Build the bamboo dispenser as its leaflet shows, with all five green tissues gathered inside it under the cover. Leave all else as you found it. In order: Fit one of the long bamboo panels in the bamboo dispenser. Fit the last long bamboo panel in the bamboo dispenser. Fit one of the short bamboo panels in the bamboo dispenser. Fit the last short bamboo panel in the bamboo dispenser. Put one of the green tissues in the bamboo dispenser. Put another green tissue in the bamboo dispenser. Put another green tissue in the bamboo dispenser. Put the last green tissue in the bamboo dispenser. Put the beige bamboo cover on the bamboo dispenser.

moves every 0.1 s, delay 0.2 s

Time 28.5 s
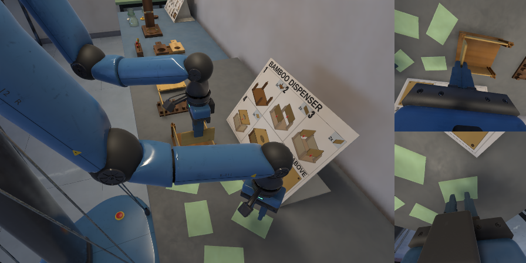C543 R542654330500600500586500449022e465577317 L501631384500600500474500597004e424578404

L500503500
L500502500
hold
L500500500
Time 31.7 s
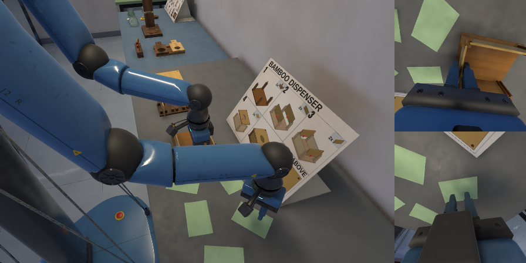C543 R542654330500600500586500449022e465577317 L501652384500600500473500596014e426578404

L499463502500501500512
L496466509500505500500
L491475517500510500500
L487487523500514501500
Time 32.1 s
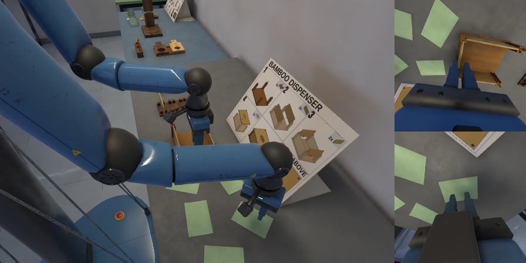C543 R542654330500600500586500449022e465577317 L501639385501600500475500597014e424578404

L485496528500517501500
L483501530500518500500
L483501530500518500500
L484501530501518500500
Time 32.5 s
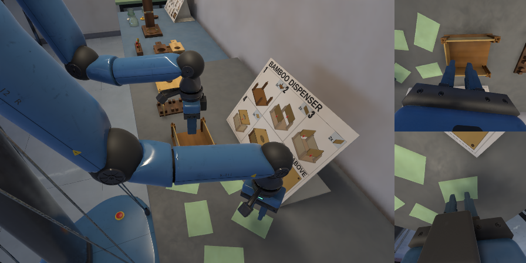C543 R542654330500600500586500449022e465577317 L495634396500600500497500600026e418581408

L484502530501518500500
L484502530500518500500
L484502530500518501500
L484502530501518500500
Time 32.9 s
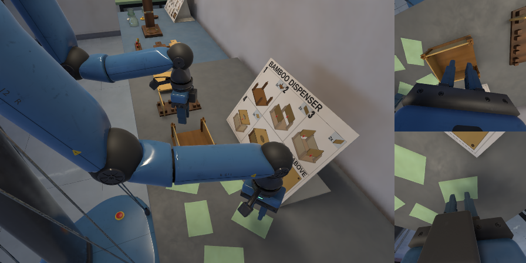C543 R542654330500600500586500449022e465577317 L488635409500600500525500597026e409583412

L484502530501518500500
L483502530501518500500
L484501529500518500500
L483501529500518500500
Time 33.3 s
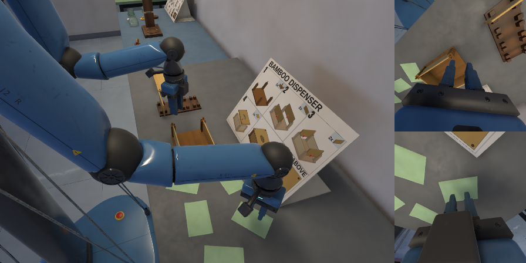C543 R542654330500600500586500449022e465577317 L481635422500600500551500586026e402584413

L484501530501518500500
L484502530501518500500
L484502530501518500500
L484502530501518500500
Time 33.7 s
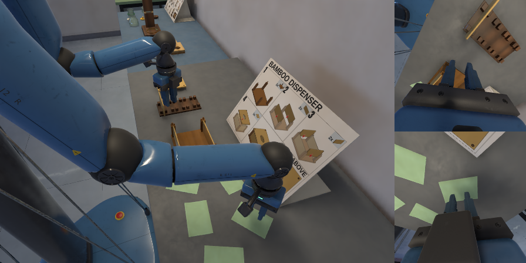C543 R542654330500600500586500449022e465577317 L474636436500600500572500569026e397584414

L484502530500518501500
L484502528500518501500
L486504526501517500500
L489508521501513500500
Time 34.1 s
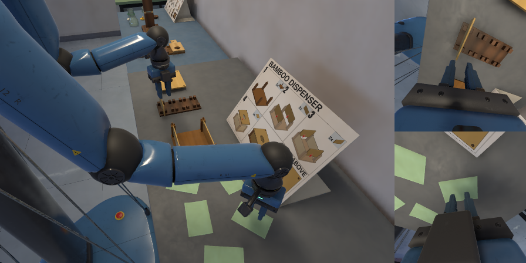C543 R542654330500600500586500449022e465577317 L466637449500600499588501547026e395584414

L492511515501509500500
L495513509500505500500
L498513504500502500500
L500507501
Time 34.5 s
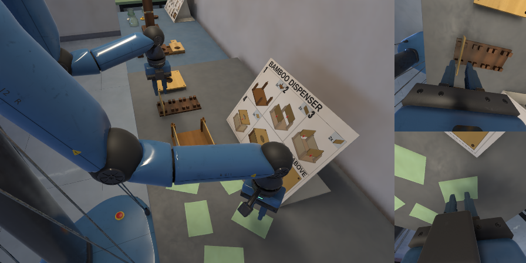C543 R542654330500600500586500449022e465577317 L462641457500600500595500530026e395584414

L500502499
hold
hold
hold
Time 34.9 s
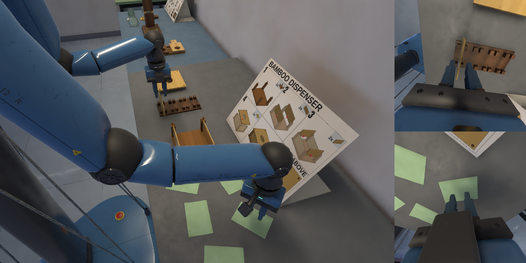C543 R542654330500600500586500449022e465577317 L462644458500600500596500529026e395584414

hold
L499504500
L499509500
L500513499
L500514499
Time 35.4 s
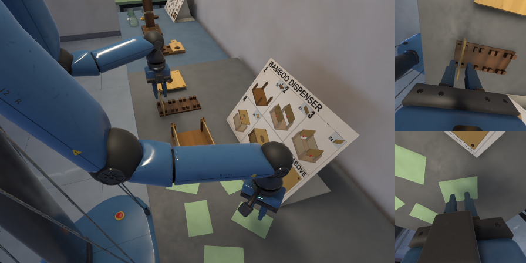C543 R542654330500600500586500449022e465577317 L461645457500600500596500529026e395584414

L500512500
L500509500
L500505500
hold
